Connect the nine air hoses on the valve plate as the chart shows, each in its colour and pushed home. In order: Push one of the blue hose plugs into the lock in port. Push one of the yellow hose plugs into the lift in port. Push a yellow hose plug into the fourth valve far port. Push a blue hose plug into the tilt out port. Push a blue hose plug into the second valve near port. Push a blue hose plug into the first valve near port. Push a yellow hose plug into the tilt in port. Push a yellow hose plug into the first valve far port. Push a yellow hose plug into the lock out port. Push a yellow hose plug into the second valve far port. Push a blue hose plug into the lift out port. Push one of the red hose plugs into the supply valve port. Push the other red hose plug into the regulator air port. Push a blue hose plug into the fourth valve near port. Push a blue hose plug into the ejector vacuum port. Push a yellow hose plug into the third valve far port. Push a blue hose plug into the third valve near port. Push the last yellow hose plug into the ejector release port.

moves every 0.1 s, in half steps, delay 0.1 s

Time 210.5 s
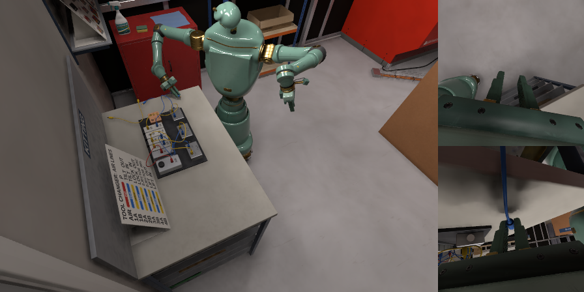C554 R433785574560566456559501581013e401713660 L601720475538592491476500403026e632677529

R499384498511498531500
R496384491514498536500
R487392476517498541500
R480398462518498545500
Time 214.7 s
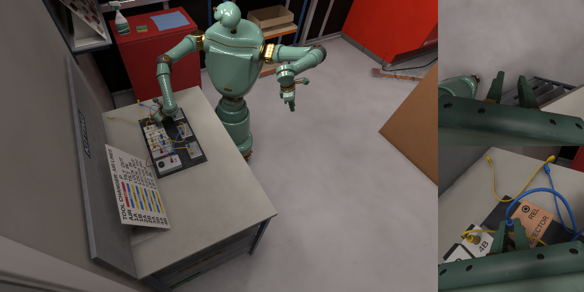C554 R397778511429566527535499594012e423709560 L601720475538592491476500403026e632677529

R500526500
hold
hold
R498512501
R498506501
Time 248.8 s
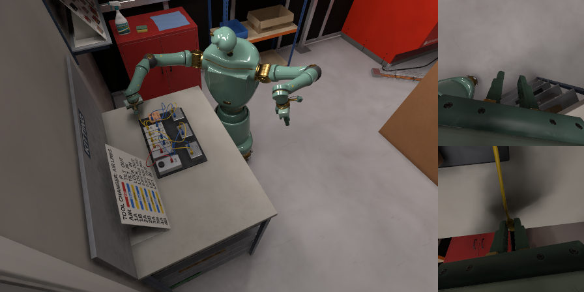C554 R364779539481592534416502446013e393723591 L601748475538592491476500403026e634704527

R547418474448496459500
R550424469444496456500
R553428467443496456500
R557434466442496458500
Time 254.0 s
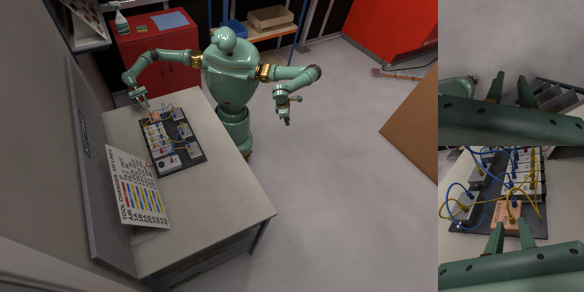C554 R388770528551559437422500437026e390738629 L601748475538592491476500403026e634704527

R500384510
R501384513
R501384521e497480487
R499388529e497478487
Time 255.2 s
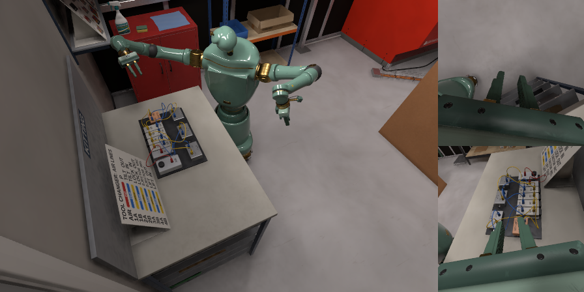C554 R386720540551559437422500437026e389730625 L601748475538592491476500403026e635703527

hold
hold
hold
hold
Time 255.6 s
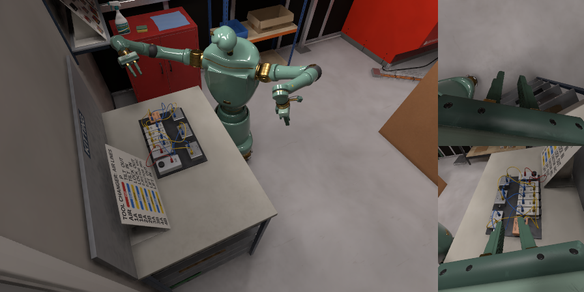C554 R386720540551559437422500437026e389730625 L601748475538592491476500403026e635703527

hold
hold
hold
hold
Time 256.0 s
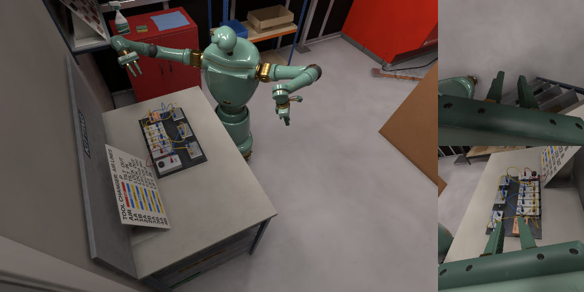C554 R386720540551559437422500437026e389730625 L601748475538592491476500403026e635703527

done
